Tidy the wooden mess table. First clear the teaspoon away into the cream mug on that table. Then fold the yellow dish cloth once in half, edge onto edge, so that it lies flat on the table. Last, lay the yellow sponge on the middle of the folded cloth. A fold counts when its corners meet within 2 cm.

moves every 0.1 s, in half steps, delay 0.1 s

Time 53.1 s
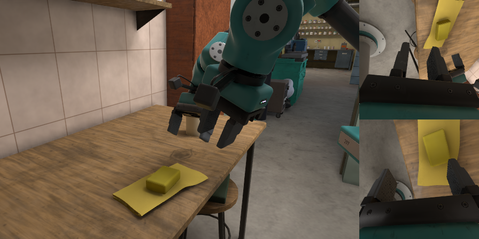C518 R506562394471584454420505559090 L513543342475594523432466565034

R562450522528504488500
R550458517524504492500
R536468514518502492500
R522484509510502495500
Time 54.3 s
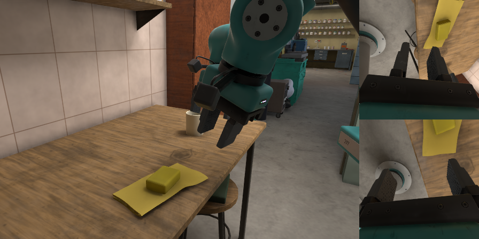C518 R519551399478594473422500562090 L513543342475594523432466565034

hold
hold
hold
hold
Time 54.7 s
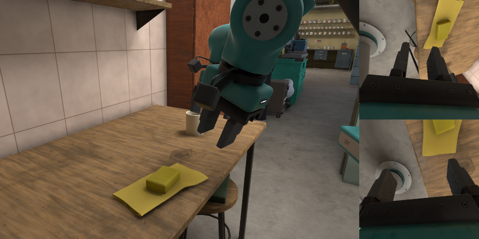C518 R519551399478594473422500562090 L513543342475594523432466565034

done
